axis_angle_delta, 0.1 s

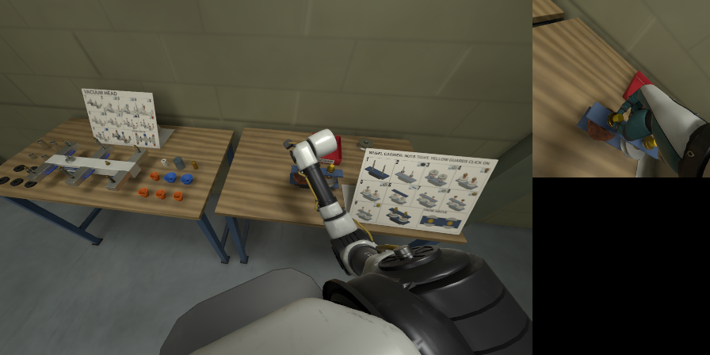R 499 -387 140, 0 0 -100, 88 -47 0, 4, tips 14 33 124, 15 61 125, 7 43 67, -10 40 60, -21 40 54. Base. Head -22 50. Camera 63 -34 692, 59 -24 -77, -37 -93 0

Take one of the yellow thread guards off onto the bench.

position: 0.0 0.0 0.0; gripper: 0.0; thumb: 0.2 1.5 -0.4; index: 0.2 -1.4 -0.4; middle: 0.0 0.0 -0.2; ring: 0.0 0.1 -0.2; little: 0.0 0.1 -0.2
base: 0.0 0.0 0.0
